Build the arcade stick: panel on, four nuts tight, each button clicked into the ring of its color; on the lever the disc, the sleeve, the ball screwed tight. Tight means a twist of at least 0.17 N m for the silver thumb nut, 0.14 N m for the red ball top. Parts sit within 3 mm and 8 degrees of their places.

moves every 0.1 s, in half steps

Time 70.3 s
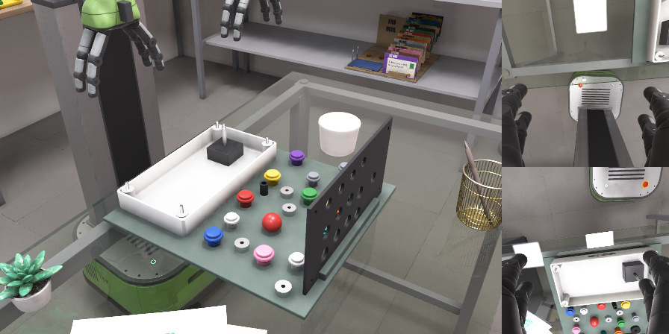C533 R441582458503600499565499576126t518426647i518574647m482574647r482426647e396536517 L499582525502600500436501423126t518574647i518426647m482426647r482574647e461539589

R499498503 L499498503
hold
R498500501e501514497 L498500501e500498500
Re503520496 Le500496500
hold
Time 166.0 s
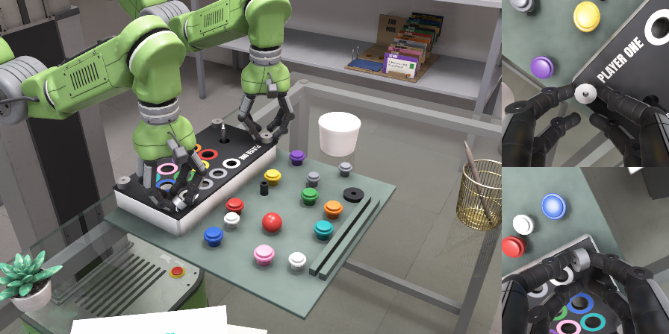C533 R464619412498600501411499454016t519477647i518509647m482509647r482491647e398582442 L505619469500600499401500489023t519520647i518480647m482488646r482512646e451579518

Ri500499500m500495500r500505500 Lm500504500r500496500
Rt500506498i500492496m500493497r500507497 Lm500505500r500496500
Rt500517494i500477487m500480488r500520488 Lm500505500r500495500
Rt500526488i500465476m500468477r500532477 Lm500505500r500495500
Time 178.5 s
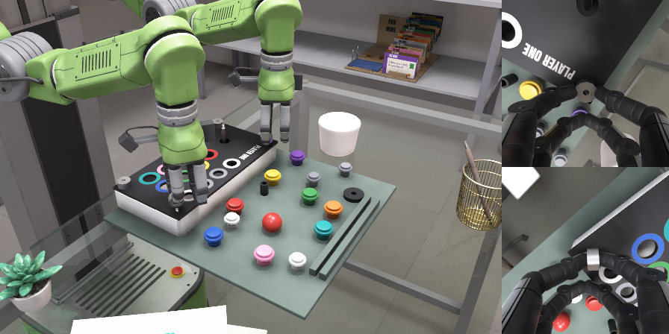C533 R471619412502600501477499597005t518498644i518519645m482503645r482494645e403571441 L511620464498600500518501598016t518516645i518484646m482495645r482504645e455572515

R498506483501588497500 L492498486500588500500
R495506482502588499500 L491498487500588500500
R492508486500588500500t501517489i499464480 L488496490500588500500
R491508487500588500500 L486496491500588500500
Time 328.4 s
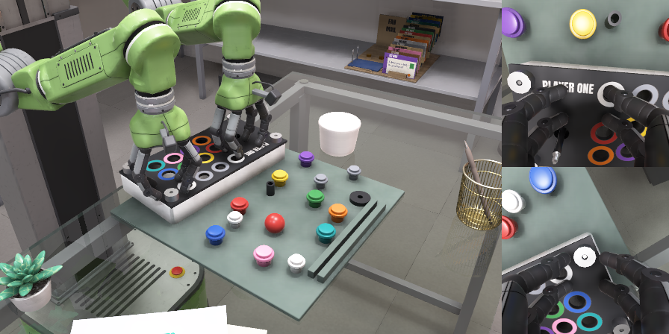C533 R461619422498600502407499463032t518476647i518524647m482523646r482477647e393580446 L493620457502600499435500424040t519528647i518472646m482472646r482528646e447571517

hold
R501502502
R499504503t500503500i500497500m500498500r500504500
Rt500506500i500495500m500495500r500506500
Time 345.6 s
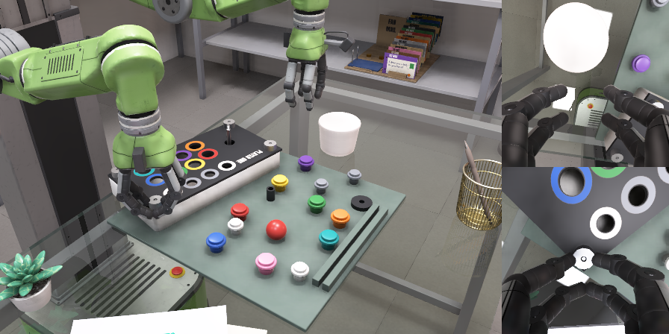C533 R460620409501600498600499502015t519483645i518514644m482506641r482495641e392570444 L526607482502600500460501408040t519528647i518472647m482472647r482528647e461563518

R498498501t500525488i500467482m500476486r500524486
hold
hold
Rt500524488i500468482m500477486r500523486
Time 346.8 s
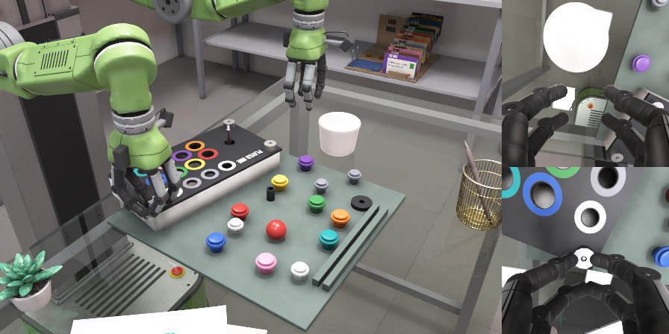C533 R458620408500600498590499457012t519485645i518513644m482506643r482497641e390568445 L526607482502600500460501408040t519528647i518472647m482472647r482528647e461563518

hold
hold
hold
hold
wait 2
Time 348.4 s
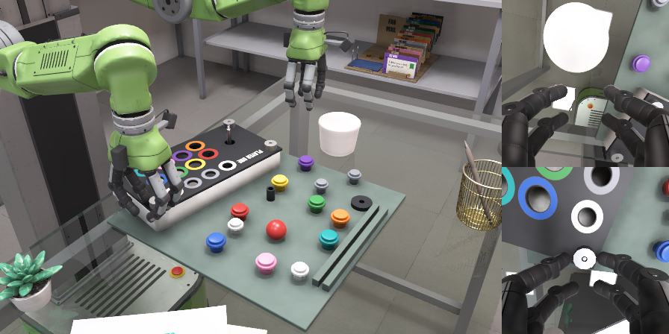C533 R458620408500600498589499454029t519477646i518522646m482518646r482483645e389567445 L526607482502600500460501408040t519528647i518472647m482472647r482528647e461563518

R498500501500496500500r500495502
R503500501499474498500r500497500
R505502502499450498500m500501500r500498500
R507504501498438501500
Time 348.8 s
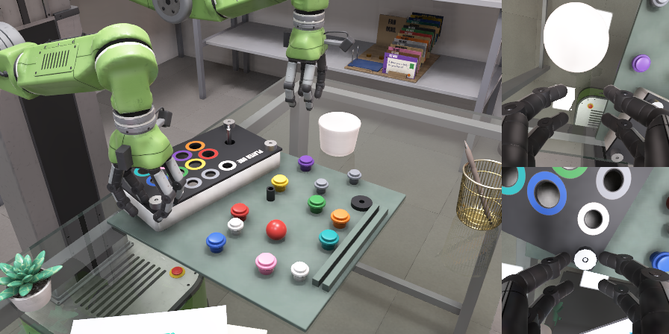C533 R458620409501600498596499472031t519477647i518524647m482523646r482478646e390568445 L526607482502600500460501408040t519528647i518472647m482472647r482528647e461563518

R507504501498438501500m500501500
R503504501500458500500
Rt499502500i500497499m500498500r500501500
Rt500505500m500496500r500504500
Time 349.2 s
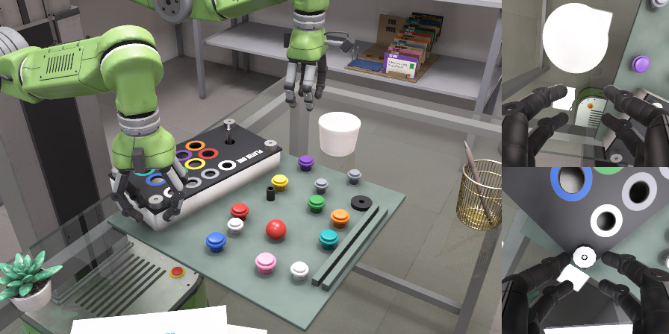C533 R460621408501600498600499501033t519477647i518526647m482523646r482477646e391570445 L527607482502600500460501408040t519528647i518472647m482472647r482528647e461563518

Rt500505500
Rt500505500i500499500m500496500r500504500
Rt500505500m500496500r500504500
Rt500505500m500496500r500504500
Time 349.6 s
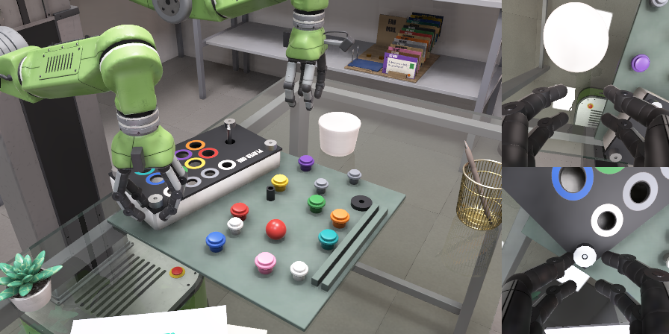C533 R459621409501600498600499501028t518482647i518526647m482518646r482482646e391570445 L526607482502600500460501408040t519528647i518472647m482472647r482528647e461563518

Rt500500499m500496500r500504500
Rm500496500r500504500
Rm500496500r500504500
R498500501500510500500t500499500m500496500r500504500
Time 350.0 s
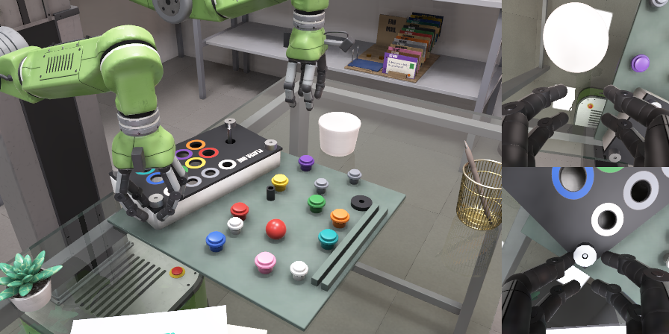C533 R459621409501600498600499501027t518482646i518526647m482514646r482486646e391570445 L526607482502600500460501408040t519528647i518472647m482472647r482528647e461563518

R495498503500522500500m500495500r500504500
R492500502499538498500t500499500m500495500r500504500
R490500503499552498500m500495500r500504500
R488500504500560500500m500495500r500504500
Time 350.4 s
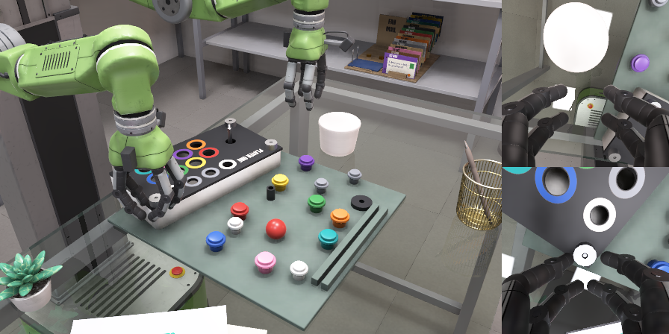C533 R458621409500600497597499475030t518480646i518525647m482508647r482491646e390568445 L526607482502600500460501408040t519528647i518472647m482472647r482528647e461563518

R492500506500562500500t501499500m500496500r500504500
R493502508500564500500t501503499i500494498m500496498r500504498
R494502510500560500500t501513496i500481494m500484491r500516492
R496502505499538498500t500520492i500471488m500474483r500526484
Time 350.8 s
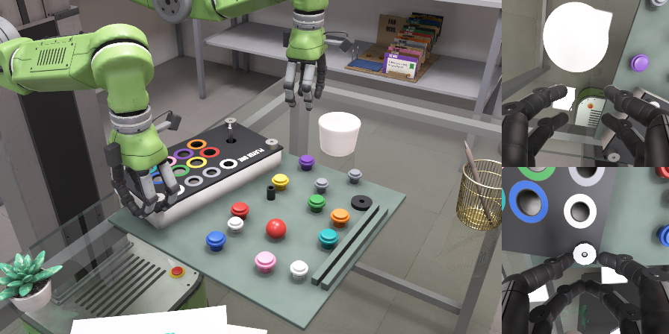C533 R456620409499600498576500434020t518483645i518519645m482505646r482494645e388565446 L526607482502600500460501408040t519528647i518472647m482472647r482528647e461563518

R498502501499516498500t500520491i500472487m500471481r500529482
Rt500514495i500481492m500476486r500525486
Rt500516493i500480491m500473484r500528483
Ri500480490m500473484r500529482
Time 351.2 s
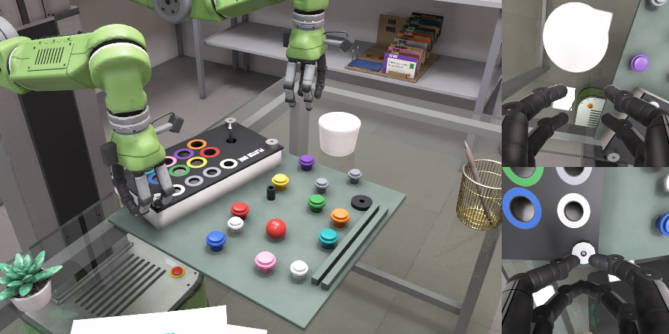C533 R455621409499600498571499429007t518488644i518511643m482501644r482495646e387565447 L526607482502600500460501408040t519528647i518472647m482472647r482528647e461563518

Rt501516492i500478489m500473483r500531480
hold
R503500505t501515493
hold
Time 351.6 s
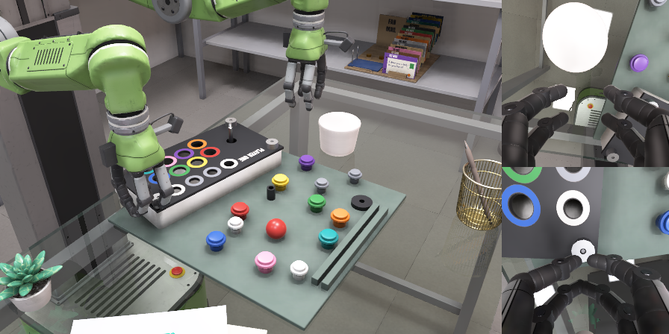C533 R455621409499600497571499429004t518490644i518510643m482500644r482494647e387565447 L526607482502600500460501408040t519528647i518472647m482472647r482528647e461563518

Rt501511495i500484493m500480488r500526484
Rt501500500i500498500m500500498r500507494
Rt501488502i500512503m500520502r500487499
Rt501485503i500515504m500524503r500483500
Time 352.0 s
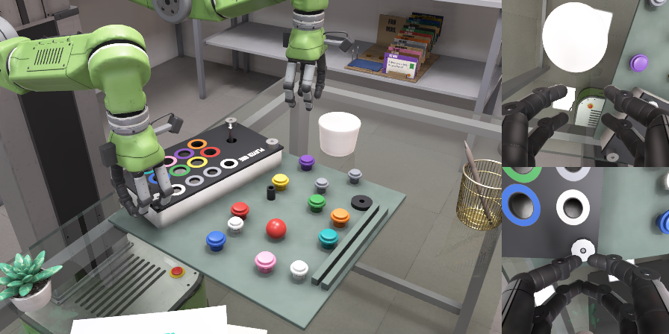C533 R456621409499600498570499429008t518488644i518512644m482504643r482492645e387565447 L526607482502600500460501408040t519528647i518472647m482472647r482528647e461563518

Rt500486502i500514503
Rt500492502
Rt500496501i500503500r500496500
Rt500499501
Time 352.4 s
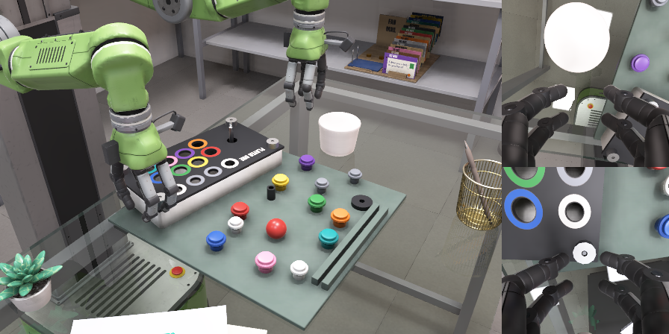C533 R456620410499600498571499429034t518475646i518525646m482524646r482476647e387565447 L526607482502600500460501408040t519528647i518472647m482472647r482528647e461563518

hold
Rt500501500
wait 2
Rt500500501
hold
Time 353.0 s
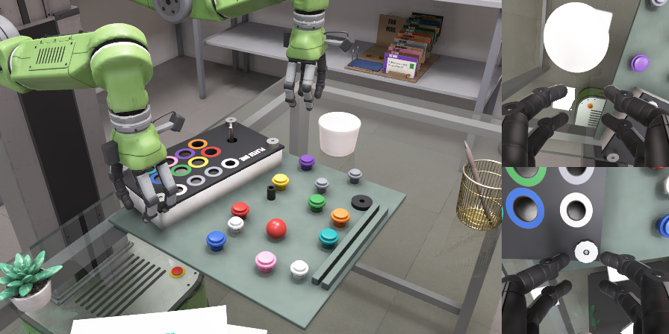C533 R456620409499600498571499429033t518476646i518525646m482524646r482476647e387565447 L526607482502600500460501408040t519528647i518472647m482472647r482528647e461563518

hold
hold
R503504501
R506502503
R507504505e504514498 Le500498500
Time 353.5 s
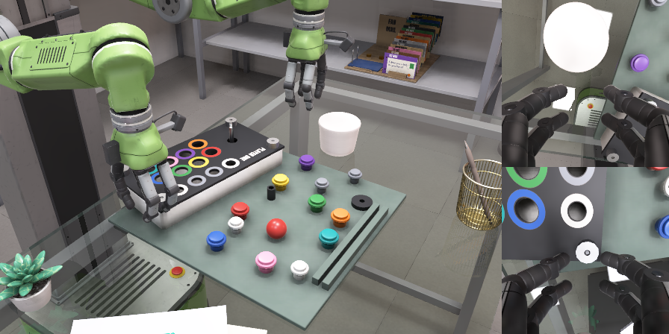C533 R457620410499600498571500429033t518476646i518525646m482524646r482476647e388565446 L526607482502600500460501408040t519528647i518472647m482472647r482528647e461563518

R506504506e502518499 Le500496500
hold
hold
hold
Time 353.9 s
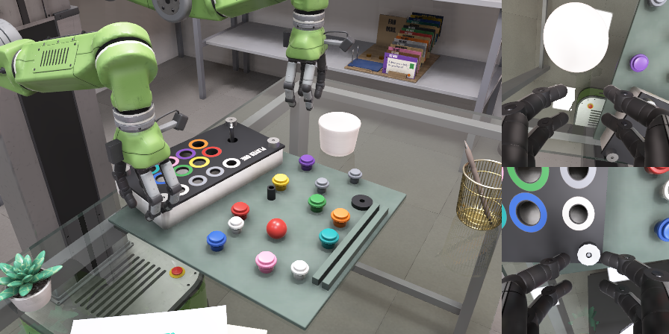C533 R457620410499600498571500429033t518476646i518525646m482524646r482476647e388567446 L526607482502600500460501408040t519528647i518472647m482472647r482528647e461563518

hold
hold
hold
hold
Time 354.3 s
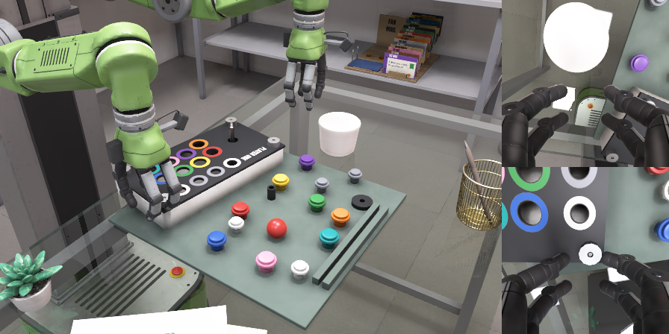C533 R457620410499600498571500429033t518476646i518525646m482524646r482476647e389567446 L526607482502600500460501408040t519528647i518472647m482472647r482528647e461563518

R500500500
R500498500
R507498501
R512498501
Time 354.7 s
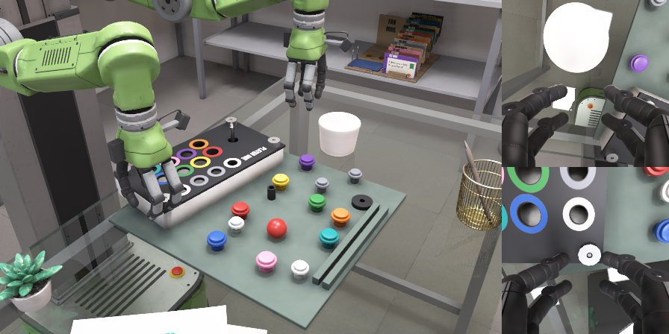C533 R458620410499600498571499429034t518475647i518525646m482524646r482476647e389566446 L526607482502600500460501408040t519528647i518472647m482472647r482528647e461563518

R509502500
hold
hold
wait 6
R500500500
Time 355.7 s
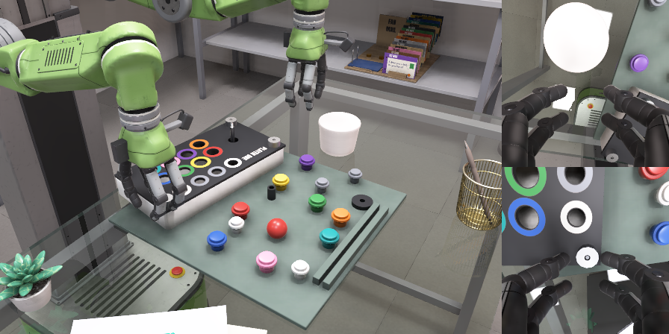C533 R459620410499600498571499429034t518476647i518525646m482524646r482476647e390567446 L526607482502600500460501408040t519528647i518472647m482472647r482528647e461563518

R502500499
R504500500
hold
Rt500503500i500498500m500498500r500503500
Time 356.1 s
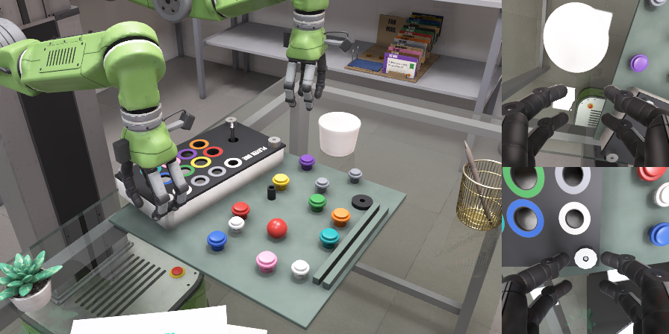C533 R460620410499600498571499429034t518475647i518525646m482524646r482476647e391566445 L526607482502600500460501408040t519528647i518472647m482472647r482528647e461563518

Rt500505500i500496500m500496500r500505500
Rt500505500m500496500r500505500
Rt500505500i500496500m500496500r500505500
Rt500505500i500496500m500496500r500505500
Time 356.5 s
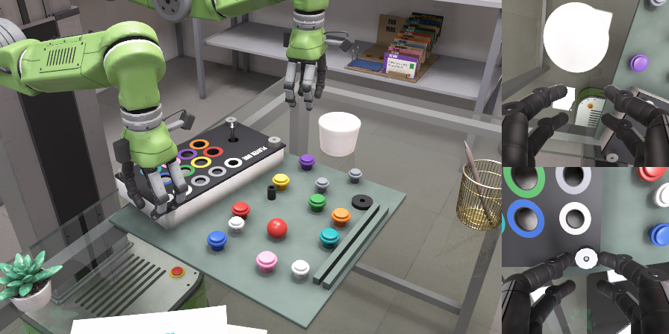C533 R460620410499600498571499429025t518481647i518522646m482520646r482481647e391566445 L526607482502600500460501408040t519528647i518472647m482472647r482528647e461563518

Rt500505500i500496500m500496500r500505500
Rt500505500i500495500m500496500r500505500
Rt500505500i500495500m500496500r500505500
Rt500506500i500494500m500496500r500505500
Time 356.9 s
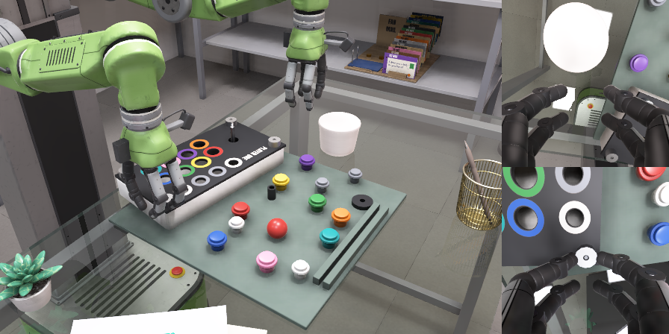C533 R460620410499600498571499429017t518486647i518519647m482516646r482486647e390566445 L526607482502600500460501408040t519528647i518472647m482472647r482528647e461563518

Rt500501500i500499500m500496500r500505500
Rm500496500r500505500
R500502504500510500500m500496500r500505500
R498502505500524500500m500495500r500505500
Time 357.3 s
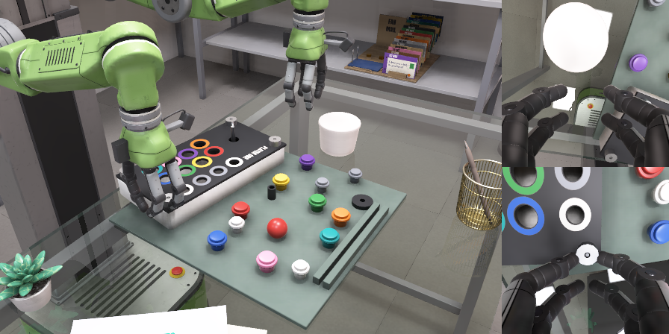C533 R460620410499600498568499427018t518486647i518520648m482511646r482492647e390566445 L526607482502600500460501408040t519528647i518472647m482472647r482528647e461563518

R496502509498542501500m500495500r500504500
R494502510498558501500m500495500
R494502510500564500500t501502499i500495498m500499499r500502499
R493502508500560500500t501510496i500483494m500488494r500513493
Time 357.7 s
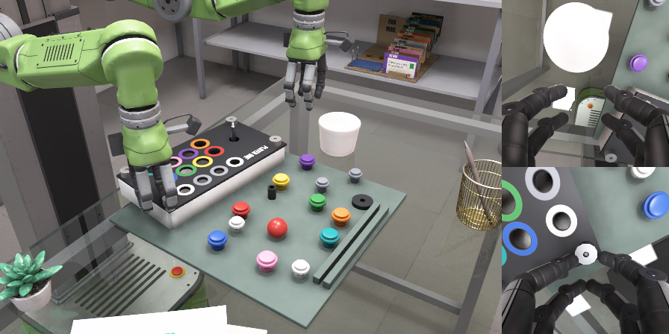C533 R459620411498600498535499406021t518486647i518523648m482508647r482494647e389564446 L526607482502600500460501408040t519528647i518472647m482472647r482528647e461563518

R497502506500538500500t501517492i500472488m500479487r500523486
Rt500521490i500466484m500473484r500528482
R503500501t500516492i500476488r500526484
Ri500478489
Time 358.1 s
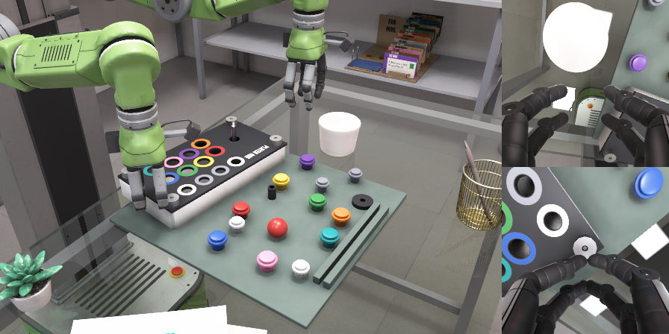C533 R457621411497600499519499402000t518498642i518508643m482506645r482497645e388564447 L526607482502600500460501408040t519528647i518472647m482472647r482528647e461563518

Ri500480490r500527483
Rm500473484
Rt501510495m500474485r500527484
R505494504t501504498i500488495m500483491r500517490e504506498
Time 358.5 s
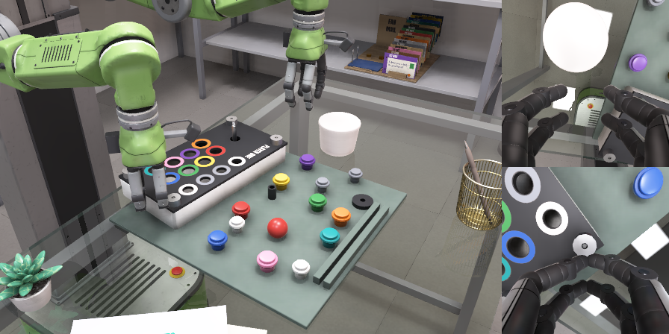C533 R457621411497600499519499402000t518497643i518508643m482506646r482497646e388564447 L526607482502600500460501408040t519528647i518472647m482472647r482528647e461563518

R505492504t501496502i500498501m500497498r500502498e504510498 Le502500499
Rt501485504i500510503m500512501r500486501e504510498 Le500496500
R506494503t501479503i500516503m500518501r500480501
Rt501480502i500517502r500482501
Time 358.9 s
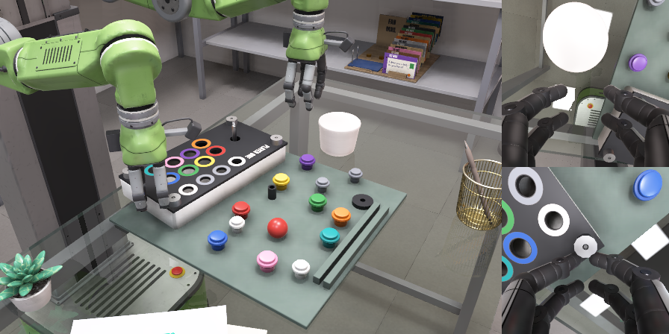C533 R458620412498600499519499402015t519484646i518516646m482515646r482486646e389566446 L526607482502600500460501408040t519528647i518472647m482472647r482528647e461562519

R502496499500490500500t500490500
R505498493500452500500t500498500i500504500
R514498488500414500500m500501500
R519498490499398498500i500499500
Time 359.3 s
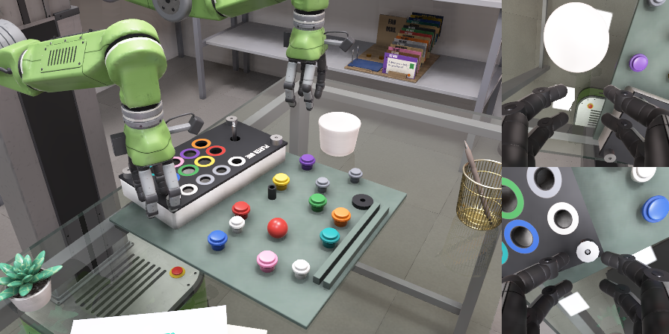C533 R460620411498600498551499414035t519475647i518526647m482524647r482476647e391567445 L526607482502600500460501408040t519528647i518472647m482472647r482528647e461562519

R520498494499394498500
R517498498500394500500
R513498500500396500500
R510498502500396500500
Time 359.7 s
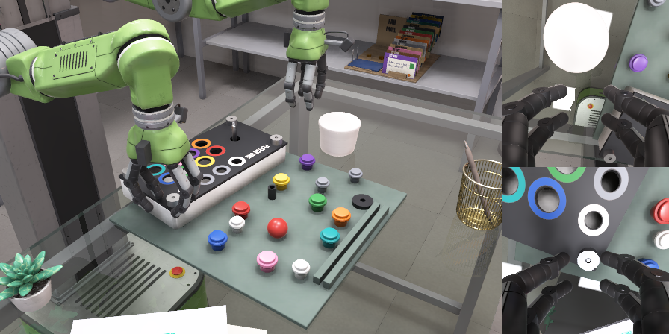C533 R465620411500600498597499477033t519475647i518525647m482524647r482476647e395571443 L526607482502600500460501408040t519528647i518472647m482472647r482528647e461562519

R510498502500396500500
R510498502499396498500
R511500503500396500500
R512500505500396500500
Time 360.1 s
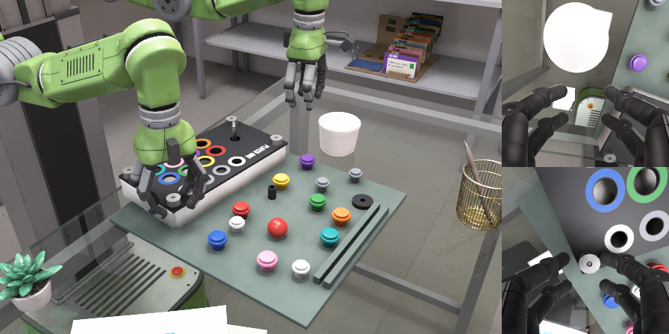C533 R467620412502600499584499553033t519475647i518525647m482524647r482476647e398574442 L526607482502600500460501408040t519528647i518472647m482472647r482528647e461562519

R512500505500394500500
R511500508500394500500
R510500510500406500500
R504502507500446500500
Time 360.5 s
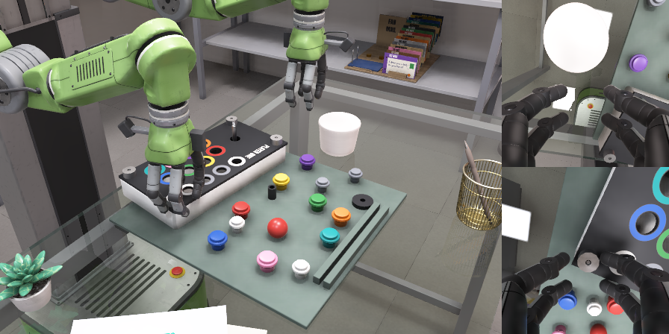C533 R469620414502600500523499597033t519475647i518525647m482524647r482476647e400577442 L526607482502600500460501408040t519528647i518472647m482472647r482528647e461562519

R499500503500482500500
hold
hold
hold
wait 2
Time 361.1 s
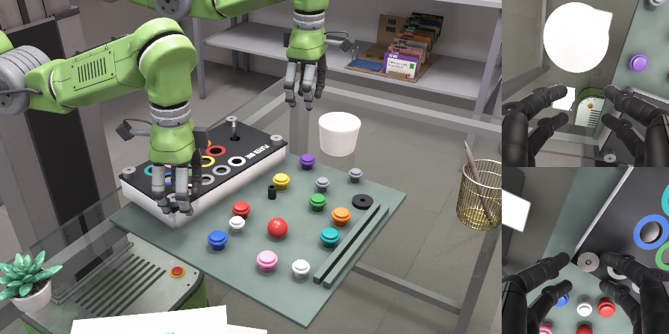C533 R469620414502600501515499599033t519475647i518525647m482524647r482476647e400577442 L526607482502600500460501408040t519528647i518472647m482472647r482528647e461562519

R498498501
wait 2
R500498500500510500500
R500498500500520500500
R501500502500522500500
